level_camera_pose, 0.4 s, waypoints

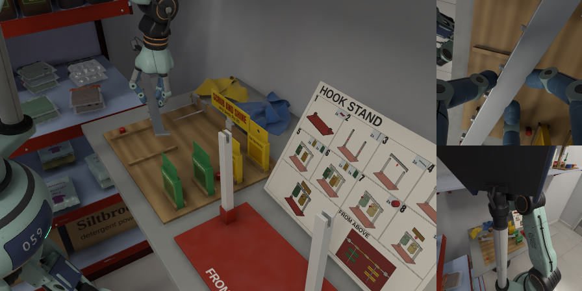R -193 488 918, -18 98 3, 96 17 23, 31, tips 0 -22 146, 21 13 146, -19 15 146. Base. Camera 672, -2 58 82, 100 4 0
R452622480482598503596517523031t500500500i500500500m500500500 B500500500

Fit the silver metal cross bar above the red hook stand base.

R454612469463591521590540485016t500515493i497490497m502491498
